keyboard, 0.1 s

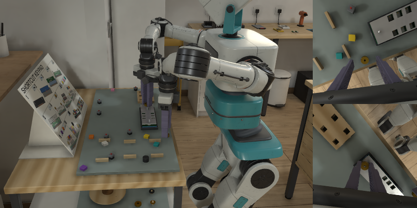R -35 595 1298, 0 100 0, 71 0 -70, 22. L 45 610 1081, 0 100 0, 18 0 98, 66. Base. Camera 653, 0 42 91, 100 -1 0

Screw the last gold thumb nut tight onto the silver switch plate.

R> e13 x4
